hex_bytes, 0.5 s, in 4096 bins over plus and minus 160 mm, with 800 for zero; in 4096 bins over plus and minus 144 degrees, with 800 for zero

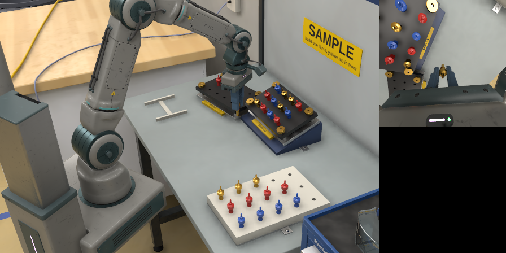R 90 847 1391, -1 100 0, -57 -1 -82, 18. Base. Camera 1782, -4 55 83, 100 7 0

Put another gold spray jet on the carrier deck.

2A53CD82D7FD8027FAFFF800800800
